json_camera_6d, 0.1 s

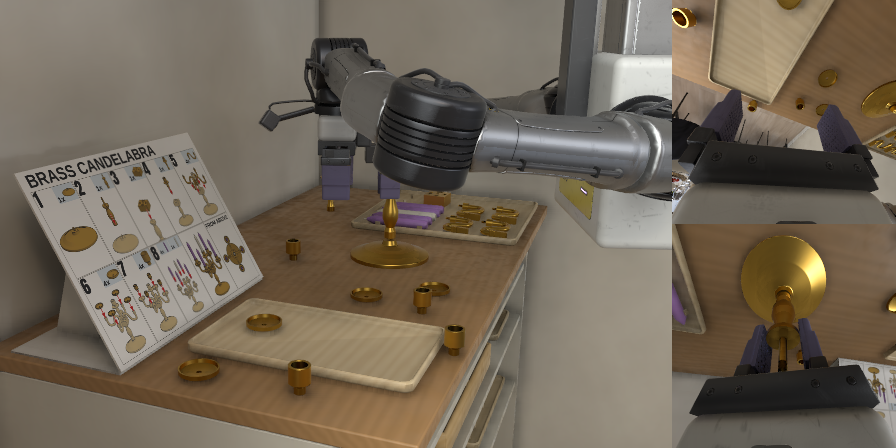R 105 -68 1482, 0 96 26, 4 26 -96, 35. L 3 -59 1095, -1 97 26, 6 -26 96, 94. Base. Camera 1321, 1 -97 -26
{"right": {"position": [0.105, -0.068, 1.482], "rotation": [0.999, -0.007, 0.035, 0.035, 0.263, -0.964], "gripper": 0.035}, "left": {"position": [0.003, -0.059, 1.095], "rotation": [-0.998, -0.022, 0.060, 0.064, -0.261, 0.963], "gripper": 0.094}, "base": [0.000, 0.000, 0.000]}

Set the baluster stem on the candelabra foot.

{"right": {"position": [0.106, -0.066, 1.483], "rotation": [0.879, 0.127, -0.460, -0.477, 0.229, -0.849], "gripper": 0.000}, "left": {"position": [0.003, -0.060, 1.094], "rotation": [-0.998, -0.022, 0.060, 0.064, -0.261, 0.963], "gripper": 0.094}, "base": [0.000, 0.000, 0.000]}
